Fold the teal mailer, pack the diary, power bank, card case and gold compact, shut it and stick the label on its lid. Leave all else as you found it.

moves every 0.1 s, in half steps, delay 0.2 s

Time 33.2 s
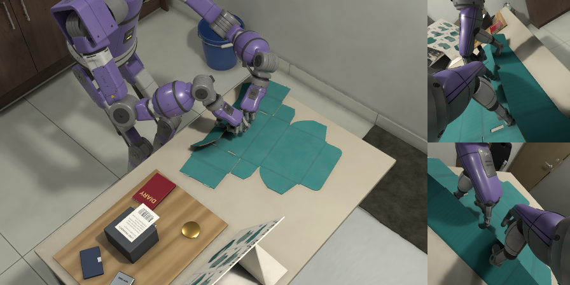C552 R505853542496600501595504469033t516513608i516578608m506544575r490540566e415829546 L520858561502600499549500587070t515511623i513396624m506457571r490459563e502818644

Lm500500501
R509534489t498506498
R515536487t498506498 Lt501495502i503504502
R515538487t498506498 Lt501491503i503508503m500500498r500500499
R511536487t499506498 Lt501489503i504509503m500500497r500500497
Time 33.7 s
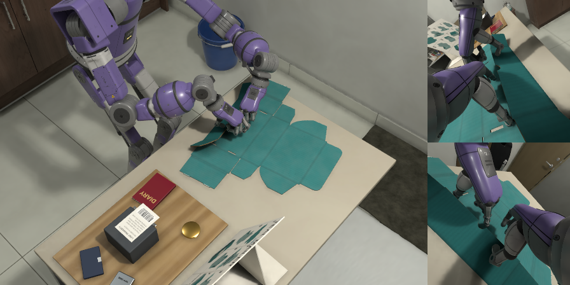C552 R505853542496600501595504469032t516514607i516578608m506544575r490540566e415829546 L520858561502600499549500587070t514512623i512397624m506457572r490459564e502818644

Lt501491503i504507503m500500497
Rt499507498 Lt501493502i504505502m500500497r500500497
Lt501495502i504504502m500499498r500499498
Rt498507498 Lt501496501i504502501m500499500r500499500
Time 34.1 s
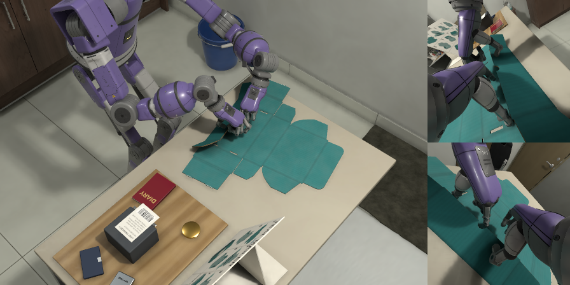C552 R506853541495600501595505469032t516514607i516578608m506544575r490540566e416829545 L521858561502600499549500587069t514511623i511397624m506457568r490459561e502818644

Li504501501m500500502r500500502
Lt502497501m500500503r500501503
Li505500501m500500503r500501503
Rt498507498
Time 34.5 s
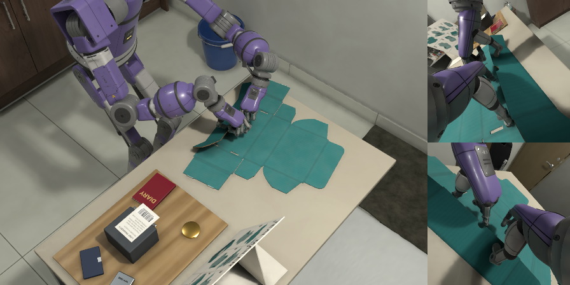C552 R506853541496600501595504469031t516515607i516578608m506544575r490540566e416829545 L521858560502600498548500587070t513512623i511398624m506456568r490458560e502818644

Lm500500502
Lr500500501
hold
Lm500500501r500500501
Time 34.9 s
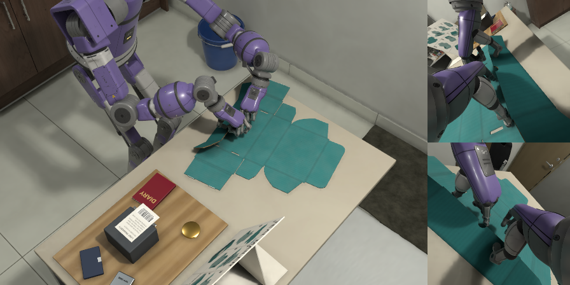C552 R506853541496600501595504469029t516517606i516578608m506544575r490540566e416829545 L521858561502600498549500587071t513512623i511396624m506456571r490459563e502818644

hold
Rt498505499
Lr500500501
hold
Rt498504499
hold
hold
Lm500500501
hold
Rt499504500
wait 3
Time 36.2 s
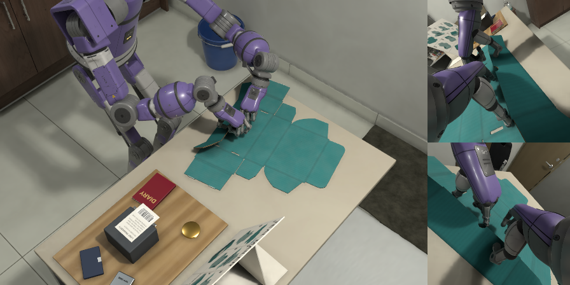C552 R506853541496600501595504469030t516516607i516578608m506544575r490540566e416829546 L521858561502600499549500587071t513512623i511396624m506456573r490459565e502818644

hold
hold
hold
hold
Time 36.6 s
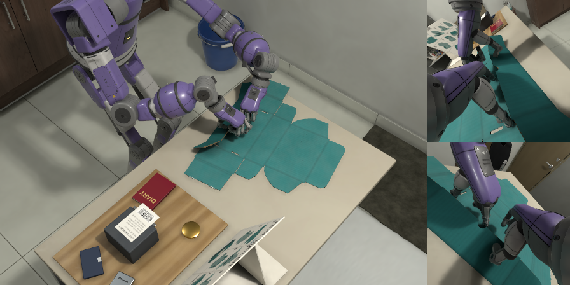C552 R507853541496600501595504469030t516516607i516578608m506544575r490540566e416829545 L521858561502600499549500587072t513513623i511396624m506456573r490459565e502818644

hold
hold
hold
hold
hold
Rt498505500
hold
hold
R505536492
hold
hold
hold
Rt499506499
hold
hold
hold
hold
hold
Rt498506500
hold
hold
hold
Rt499507499
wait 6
R496504496497486490500
R486472501497472482500
R476450502496468476500
R466444505498468476500
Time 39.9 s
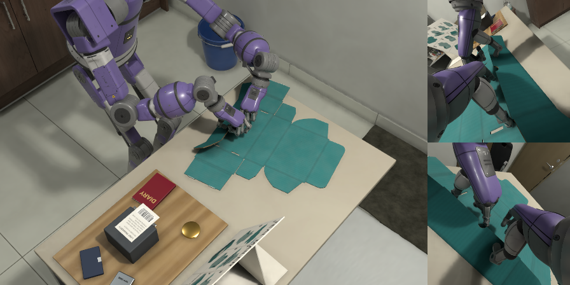C552 R506852541498600500596502472029t516517607i516578608m506544575r490540566e414829545 L521858560502600499549500587072t514513623i511396624m506456573r490459565e502818644

R460448501498466478500t500501501
R460454497500466480500t500497501
R460464497503468482500t501495501
R460474497503466484500t501495500
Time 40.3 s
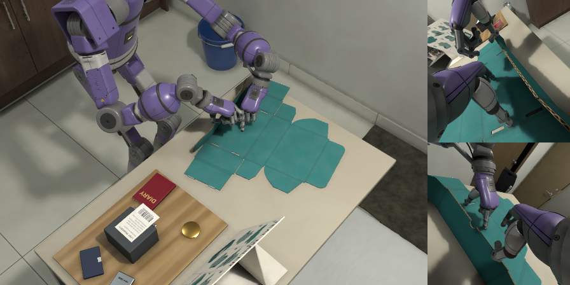C552 R500841542515599499599485496024t515522606i516578608m506544575r490540566e403829538 L521858560501600499549500587072t515513623i512396624m506456573r490459565e502818644

R461486495505466484500
R463492493507466483500
R463498491509466485500t500499500
R463502489509466485500
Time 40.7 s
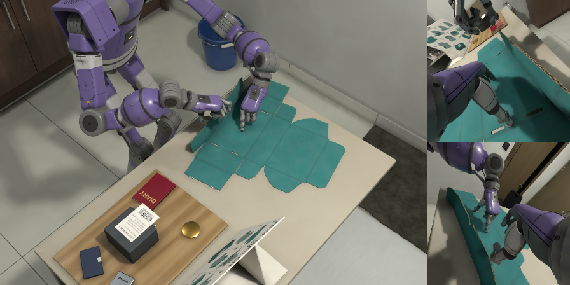C552 R492834542527596506594472519029t516517607i516578608m506544575r490540566e390826532 L521858560501600499549500587072t515513623i512396624m506456573r490459565e502818644

R463504489509468485500
R463504489509468485500
R463504489509466485500
R465506489507468485500
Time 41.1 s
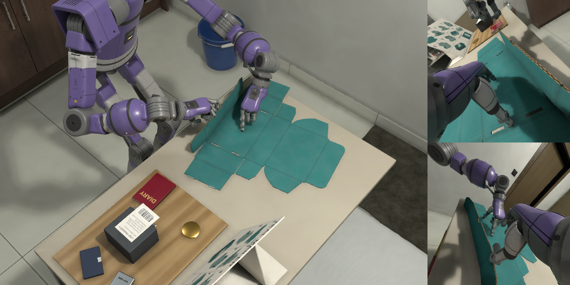C552 R484833540536592519583460540030t516516607i516578608m506544575r490540566e379822529 L521858560501600499549500587072t515513623i512396624m506456573r490459565e502818644

R471520490505474488500
R479534492505480492500
R488554497504488496500
R496564498
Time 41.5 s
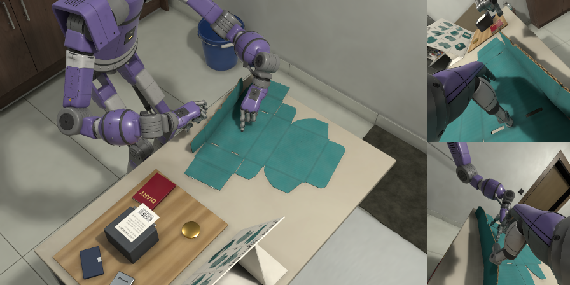C552 R476835539540586531567449554030t516516607i516578608m506544575r490540566e375822529 L521858560501600499549500587072t515513623i512396624m506456573r490459565e502818644

R500544500
hold
hold
hold
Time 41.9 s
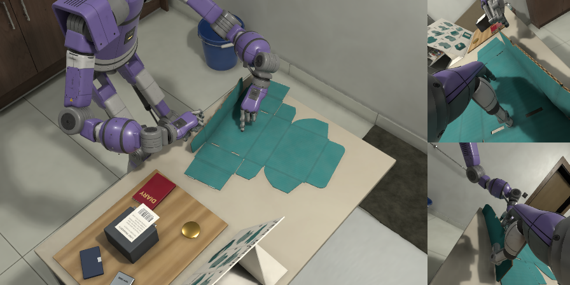C552 R474845538540585535563447557030t516516607i516578608m506544575r490540566e375825532 L521858560501600499549500587072t515513623i512396624m506456573r490459565e502818644

hold
R502502498
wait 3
R524498474
R550494450
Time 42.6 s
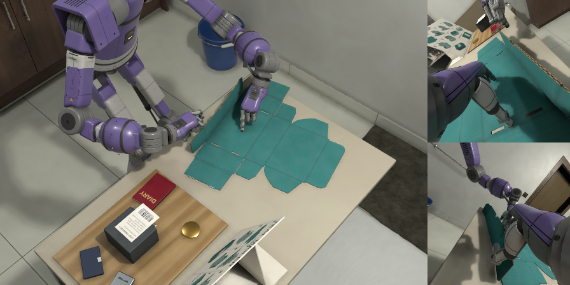C552 R474845538540585535563447557030t516516607i516578608m506544575r490540566e375825532 L521858560501600499549500587072t515513623i512396624m506456573r490459565e502818644

R572492452
R580492473
R578494502
R575496528
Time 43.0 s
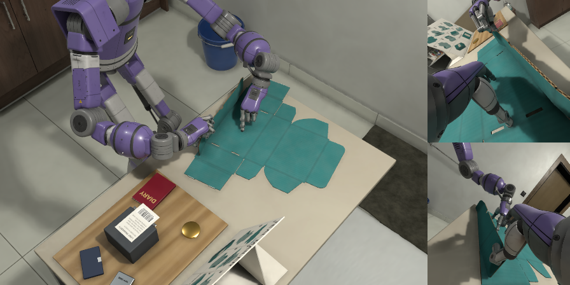C552 R485844530540585535563447557031t516516607i516578608m506544575r490540566e386823529 L521858560501600499549500587072t515513623i512396624m506456573r490459565e502818644

R561504555t496502499
R540510571t494503499 Lt500498501
R508512576
R483508568
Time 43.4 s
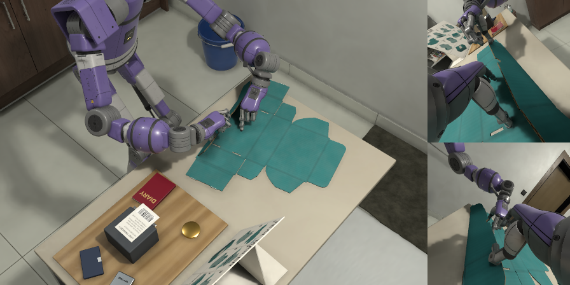C552 R498843538539585535563448557030t517516607i516578608m506544575r490540566e398824530 L521858560501600498549501587073t513514622i514396624m506456574r490459565e501818645

R483506541 Lt501494502i501504501
R497500506 Lt501489503i501509503m500500499r500500499
R516482473 Lt502481504i502517504m500500497r500500497
R530464443t500497503i499502503 Li501517504
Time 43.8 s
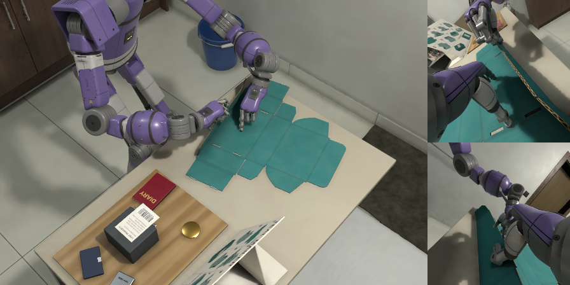C552 R496844550540585535563447557029t514517607i516578608m506544575r490540566e394828534 L521858560501600499549501587073t514513623i514395624m506456573r490459565e502818644

R532454427498502504500t499490512i499508512 Lt502475505i502523505m500500497r500500497
R530452421497508506500t498486517i499512517 Lt502479504i502520504m500500497r500500497
R531462417493516513500 Lt501484504i501514504m500500497
R533476415489524517500t501496505 Lt501486504i501511503m500500497r500499497
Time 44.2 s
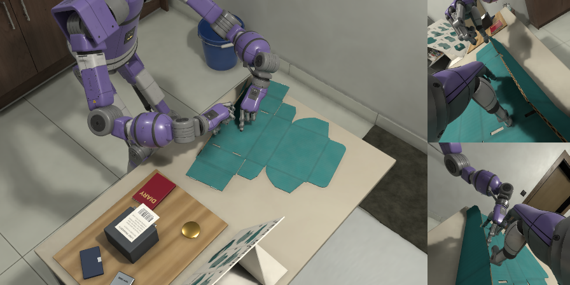C552 R501835536539586533566449556044t514507619i514588621m506544575r490540566e402821528 L521858560501600499549500587070t514512623i514398625m506456569r490459561e502818644

R535486417487526517500t503500501 Lt501487503i501509502m500500497
R537496417487528517500t501500500 Lt501489503i501507502m500500497r500499497
R540512419489530515500t501500500 Lt501492503i501505502m500499498r500499498
R540530421493532513500t499500500 Lt501493503i501503501m500499500r500499500
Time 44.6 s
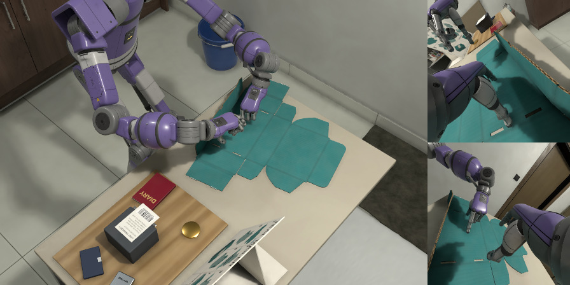C552 R507831520533592521579461548049t515503625i515591626m506544575r490540566e407814523 L521858560501600498550501587070t514512622i514398625m506456566r490458558e502818644

R538548427495532510500 Lt501494502i501502501m500500502r500500502
R535560437495530508500 Lt502495502m500501503r500501504
R524568456496522504500 Li502503501m500501504r500501504
R514566479498510502500 Lt502491502i502507502r500501503
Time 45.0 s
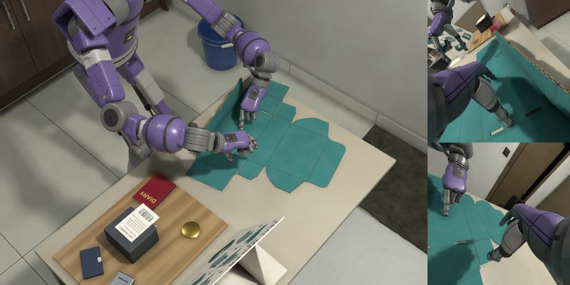C552 R515838503528596510591470530050t515503624i515591626m506544575r490540566e415809521 L521858560501600499549501587072t513512623i514396624m506456566r490458558e502818644

R505546494498504502500 Lt501486504i501512504m500500501r500501500
Lm500500497r500500497
Lt501489503i501509503
R502504498 Lm500500497
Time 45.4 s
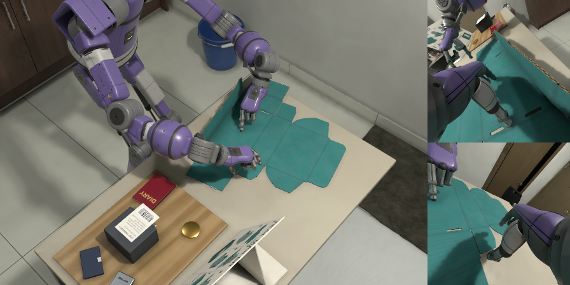C552 R517848499526596507593473523050t515503624i515591626m506544575r490540566e419809524 L521858560501600499550500587071t514512623i514396624m506456569r490459561e502818644

Lt501491503i501506502m500499498r500499499
R504504498
R508514497 L499528508497500506500t502489503i502508502
R510524499500498500500 L501520510493500509500t502491503i502506502
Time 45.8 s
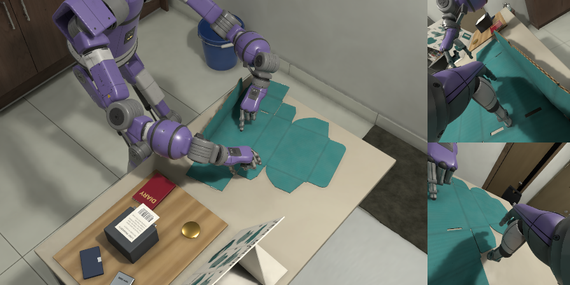C552 R517849499527596506593473523050t515503624i515591626m506544575r490540566e419810524 L521858560501600499550501587071t513512623i514397624m506456565r490458558e502818644

R510528499 L503516512489500511500t502493503i501503501m500500501
R506526502500498500500 L501512512485500511500t502495502i500499500m500501502r500501502
R490516505500498500500 L501514510t502499501i500495499m500502508r500503507
R473506510 Lt503499501m500501508r500502507
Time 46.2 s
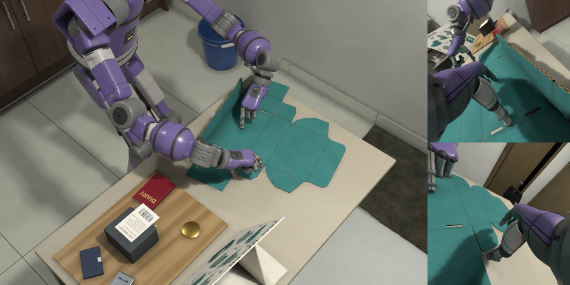C552 R518853499527596507593473524050t515503624i515591626m506544575r490540566e422809525 L521856561497600493549507587068t513511623i515401626m506455565r490458558e501818646

R461506513t501499500 Lt504499500m500500506r500500505
R459506517 Lt504499501
R461506517 Lt505497501
R465506515t502497500 Lt505495502
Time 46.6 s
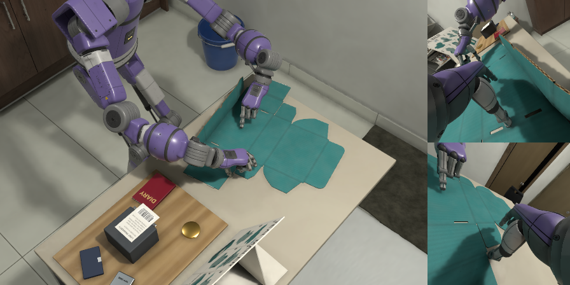C552 R511854501527596506593472525047t514505625i515591626m506544575r490540566e413814525 L521856561496600491549509587071t513514622i515399625m506457574r490460566e501819647

R469506515t502496500e457510495 Lt506493502
R475506512 Lt506491503
R485506507t502495500
R494504502t502497499i501499500 L496518502t505489504
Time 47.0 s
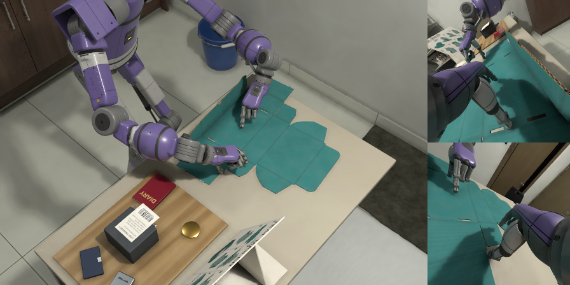C552 R505854504527596506593472525047t514506625i515591626m506544575r490540566e406817524 L521856562496600491549509587073t514516622i515399625m506457574r490460566e501819647

R504494496500498502500t501503494i500493491 L494524500500504502500t505488504
R509484491498494506500t502509486i500490485 L492530501506506500500t505487504
R509492491495484514500t501510485i501491486 L492532501510506497500t504486504
R505512494492478521500t500506498i501496500m500500499r500500499 L492534503510506497500t504484504
